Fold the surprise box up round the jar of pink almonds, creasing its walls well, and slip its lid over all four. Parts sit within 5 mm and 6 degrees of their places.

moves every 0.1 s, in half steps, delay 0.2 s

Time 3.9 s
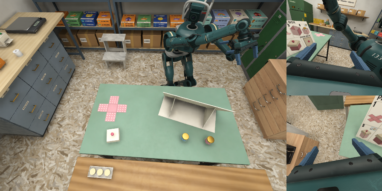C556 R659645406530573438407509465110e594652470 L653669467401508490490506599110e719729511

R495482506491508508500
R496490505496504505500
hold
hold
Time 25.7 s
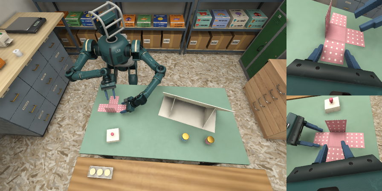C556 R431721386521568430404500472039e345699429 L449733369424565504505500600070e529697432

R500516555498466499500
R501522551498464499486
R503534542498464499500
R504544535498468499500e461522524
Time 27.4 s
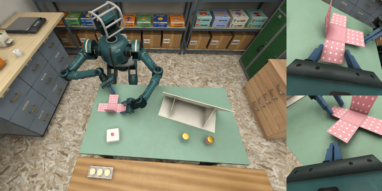C556 R431733404551566444426500433003e330708437 L449731368425563518506479598070e522696427

R500502476 L500504500
R500494482 L500506500494500500500
R500484487 L500510503483500501500
R499474486 L499514504473500501500
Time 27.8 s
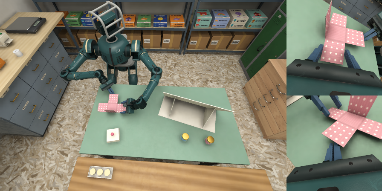C556 R431733399551566444426500433003e330708437 L449731368425564518505479598070e522696427

R500466479 L499516504470502501500
R499464473 L500514503476502500500
R499466467
R499470465
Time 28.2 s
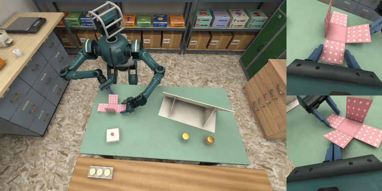C556 R430726395551566444426500433003e330704436 L449733369424565504505500600070e529697432

R497476461
R497486458
R498492456
R500498457e507492495
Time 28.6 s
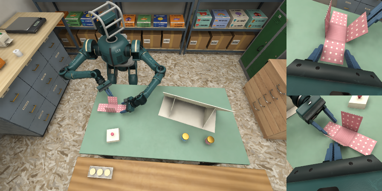C556 R430721387550566444426500433003e332701435 L449733369424565504505500600070e529697432

R498504456
R497510458
R500516460
R500520466
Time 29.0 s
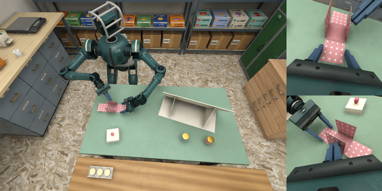C556 R429722378551566444426500433003e334701434 L449733369424565504505500600070e529698432

R500522469
R498522475
R497520482
R498516487
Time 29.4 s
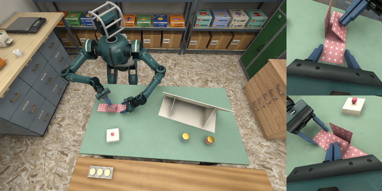C556 R429726371551566444426500433003e336703433 L449733369424565504505500600070e529698432

R498512490
R500508494
R500504497
hold
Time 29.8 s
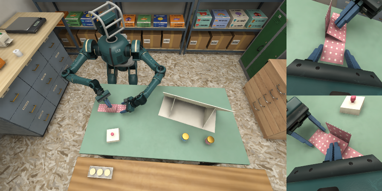C556 R429729369551566444426500433003e336704433 L449733369424565504505500600070e529697432

hold
hold
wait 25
R500494506
R501484514
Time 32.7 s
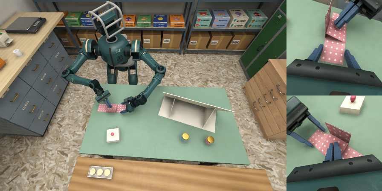C556 R429729369551566444426500433003e336704433 L449733369424565504505500600070e529697432

R500476521
R499476523
R501478527
R501482530
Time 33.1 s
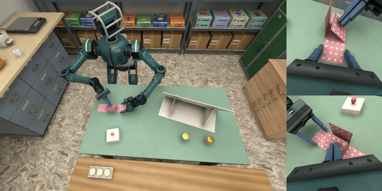C556 R429724373551566444426500433003e335702433 L449733369424565504505500600070e529697432

R501486535
R503490539
R503494542 L500506500500500500514
R500502543e490492505 L500506500500500500511
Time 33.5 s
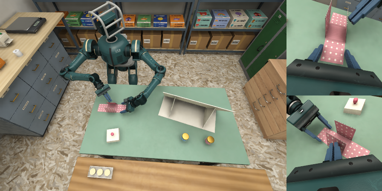C556 R429721381551566444426500433003e333701434 L449733369424565504505500600070e529697432

R486498538500492500505e474494515 L500504503
R460486531500478500500e442494534 L499502504
R440484517501468498504 L502492504
R440492499501464498500 L505474504
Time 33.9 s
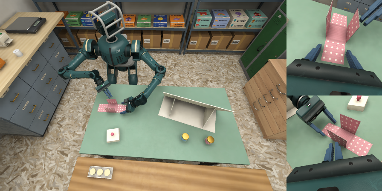C556 R426720389554566448431500428006e326700438 L449733369424565504505500600081e529697432

R441502483501464498503 L503452508500500497486
R436504474498464499500 L496440520501500496500
R433506471498464499504 L485434530500502494476e508460506
R434512473498464499500 L479432537499502492500e508454509
